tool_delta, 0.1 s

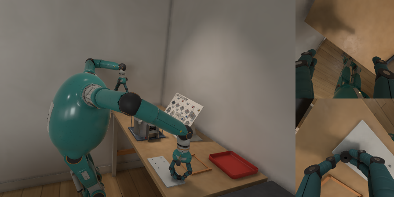R 203 588 775, 1 100 0, -93 1 36, 19, tips 0 -18 145, 12 18 146, -12 18 147. L -211 398 1639, 2 100 1, 85 -1 -53, 126, tips 0 75 146, 12 -74 147, -12 -74 147. Base. Camera 615, 2 25 97, 100 -8 0

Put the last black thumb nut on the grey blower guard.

R500500500500500500485t500516494i500489496m500487495 L500500500500500500499t500500500i500500500m500500500
